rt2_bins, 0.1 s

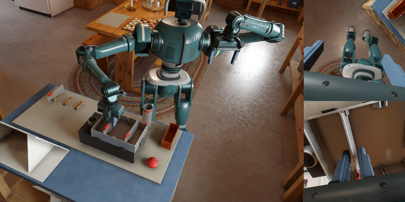R 459 -391 163, 0 0 -100, 50 87 0, 16. L 317 149 419, 0 0 -100, 0 -100 0, 110. Base. Camera 1257 -388 1000, -74 17 -65, 14 99 9

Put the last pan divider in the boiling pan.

0 128 128 137 128 128 128 218 128 128 128 128 128 128 0 128 128 128
